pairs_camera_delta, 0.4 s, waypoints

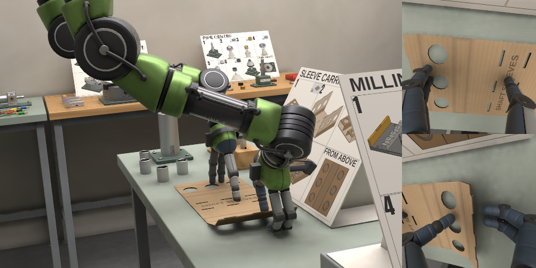R 138 173 1192, 0 91 41, 29 39 -87, 44, tips 0 -31 130, 12 30 130, -12 30 131. L 59 123 1412, 7 97 22, 28 19 -94, 126, tips 0 75 146, 12 -74 147, -12 -74 147. Base. Camera 1284, -6 -98 -21

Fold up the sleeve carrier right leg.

R: position x=-1 y=+5 z=+10 rotation rx=-6.2 ry=+0.7 rz=-1.7 grip=-10 thumb thumb_x=+0 thumb_y=+5 thumb_z=-1 index index_x=+0 index_y=-4 index_z=+0 middle middle_x=+0 middle_y=-4 middle_z=+0 | L: position x=-2 y=+16 z=+4 rotation rx=+2.3 ry=-0.9 rz=+0.8 grip=-9 thumb thumb_x=+0 thumb_y=-4 thumb_z=+2 index index_x=+0 index_y=+4 index_z=+1 middle middle_x=+0 middle_y=+8 middle_z=+2 | base forward=+0 left=+0 turn_left=+0.0
